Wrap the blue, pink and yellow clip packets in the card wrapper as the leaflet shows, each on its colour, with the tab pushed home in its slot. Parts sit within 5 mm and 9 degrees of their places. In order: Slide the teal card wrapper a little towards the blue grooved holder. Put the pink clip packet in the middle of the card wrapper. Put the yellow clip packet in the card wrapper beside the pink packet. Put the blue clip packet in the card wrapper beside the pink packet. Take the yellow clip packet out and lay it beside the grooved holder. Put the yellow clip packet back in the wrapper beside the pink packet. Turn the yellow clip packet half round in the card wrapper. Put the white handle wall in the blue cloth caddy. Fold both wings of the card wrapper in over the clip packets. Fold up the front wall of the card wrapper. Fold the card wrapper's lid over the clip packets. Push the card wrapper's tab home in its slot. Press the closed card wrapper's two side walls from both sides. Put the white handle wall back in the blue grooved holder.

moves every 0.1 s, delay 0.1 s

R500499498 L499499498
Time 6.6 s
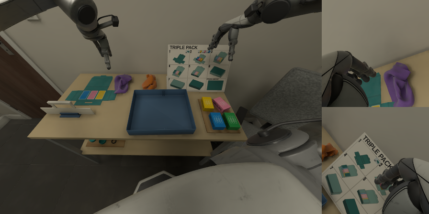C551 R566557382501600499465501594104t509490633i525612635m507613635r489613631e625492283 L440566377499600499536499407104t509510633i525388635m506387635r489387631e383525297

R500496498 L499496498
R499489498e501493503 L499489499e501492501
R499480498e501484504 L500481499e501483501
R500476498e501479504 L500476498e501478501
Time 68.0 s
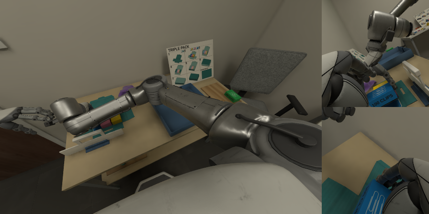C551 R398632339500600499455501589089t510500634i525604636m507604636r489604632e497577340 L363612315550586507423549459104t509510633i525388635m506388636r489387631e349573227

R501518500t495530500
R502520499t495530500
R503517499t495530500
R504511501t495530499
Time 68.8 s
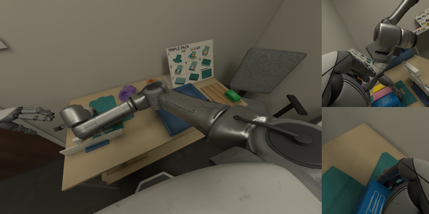C551 R399642340501600499455501589089t510500634i525604636m507604636r489604632e498582338 L363612315550586507423549459104t509510633i525388635m506388636r489387631e349573227

R502500500500500500500t495529499
Rt495530499r500494500
Rt495530499
Rt495530499i498485502
R502499500t495530499r500493501
R503499500t495530499
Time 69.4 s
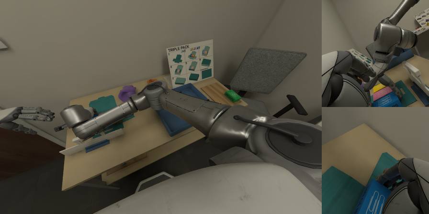C551 R399642340501600500455501589089t510500634i525604636m507604636r489604632e498583338 L363612315550586507423549459104t509510633i525388635m506388636r489387631e349573227

R504499500t495530499
Rt495529499r500494500
R502500500t495529499
Rt494530499
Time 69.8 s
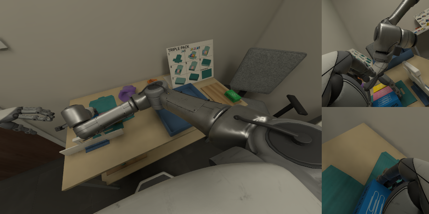C551 R399642340501600500455500589089t510499634i525604636m507604636r489604632e499583338 L363612315550586507423549459104t509510633i525388635m506388636r489387631e349573227

Rt494530500r500493501
Rt494530500
Rt494530499m500494500
Rt494530499r500494500
R501499500500500500500t494530499
Rt494530499
Rt494530499
Rt494530499
R501498499500500500500t494530499
Rt494530499
R501499500t494530499r501493501
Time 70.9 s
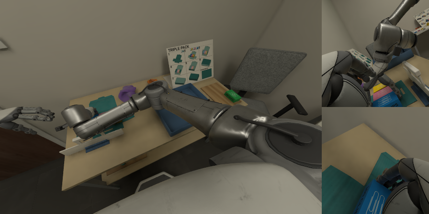C551 R399641340500600500455500589089t510499634i525604636m507604636r489604631e499583338 L363612315550586507423549459104t509510633i525388635m506388636r489387631e349573227

Rt494530499
Rt495521500i500490501m500496500r500495500
Rt498506501i500497501m500499500r500499500
Rt500500501i500501500m500501500r500501500
Rt500500501
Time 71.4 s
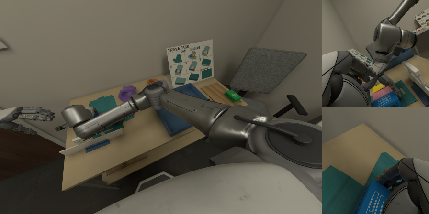C551 R399642340500600500455500589091t510497634i525605636m507604636r489604631e499583338 L363612315550586507423549459104t509510633i525388635m506388636r489387631e349573227

Rt500501500i499500500m500501500r500501500
Rt500501500i500501500m500501500r500501500
Rt500498500i500500501m500504500r500504500
Rt499494499i500502500m500506500r500508500
Rt499493499i500504499
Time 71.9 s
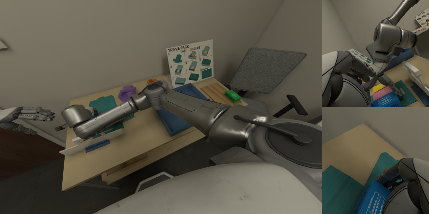C551 R399641340500600500455500589098t509494634i525608636m507608636r489608632e499583338 L363612315550586507423549459104t509510633i525388635m506388636r489387631e349573227

Ri500505498m500503499r499504500
Rt500499499i500505498
Ri500502499
R502496499t500501501m499501500
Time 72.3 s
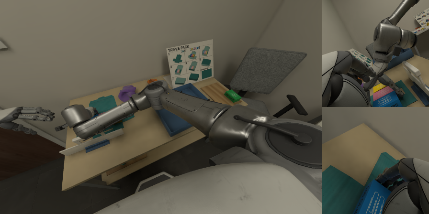C551 R399642340501600500455500589104t509490632i525614634m507612636r489613632e499583338 L363612315550586507423549459104t509510633i525388635m506388636r489387631e349573227

R502487499i500499501
R505478501
R518478507500500499500
R532484515e526493520
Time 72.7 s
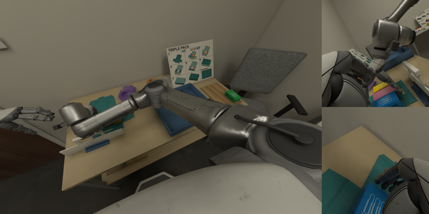C551 R403635342501600500455500589104t509490633i525613635m506613636r488613632e502580342 L363612315551586507423549459104t509510633i525388635m506388636r489387631e349573227

R543492519e537497523
R547497521e542500522
R544500519e540501518
R537503516e534502513
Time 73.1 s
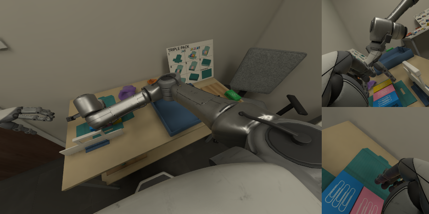C551 R418633349501600500455500589104t509490633i525613635m506613636r488613632e519579351 L363612315550586507423549459104t509510633i525388635m506388636r489387631e349573226

R524511510e522506506
R512517504e509509500
R505520501e502510497
R502517500
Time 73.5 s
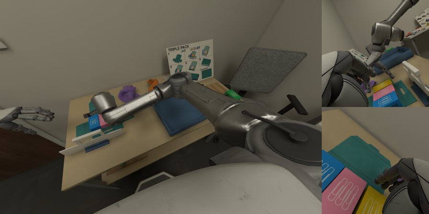C551 R426638352501600500455501589104t509490633i525613635m506613636r488613632e525582352 L362612314550586507423549459104t509510633i525388635m506388636r489387631e349573226

R501510500
hold
hold
Rt500501501i500498501
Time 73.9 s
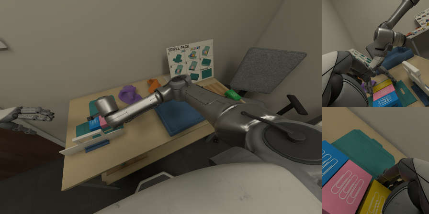C551 R426642353502600500455501589104t509490633i525613635m506613636r488613632e525584351 L363612314550586507423549459104t509510633i525388635m506388636r489387631e349573226

Rt501506501i500495501m500496500r500496500
Rt501508501i500492501m500493500r500492500
Rt500500501i500501500m500490500r500490500
Rt500507503i499500500m501500500r500497500
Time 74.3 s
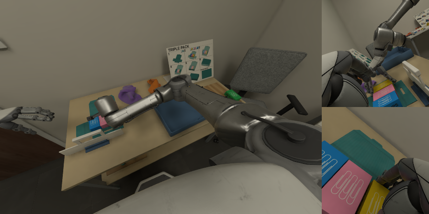C551 R426642353502600500455501589101t509490633i525610636m506604636r489604632e525584351 L363612314550586507423549459104t509510633i525388635m506388636r489387631e349573226

Rt500520505i499493502m500499500
Rt500531504i499485503m500497500
Rt500532503i499482503m500494500
Rt500530502i499479503m500491500r500499500
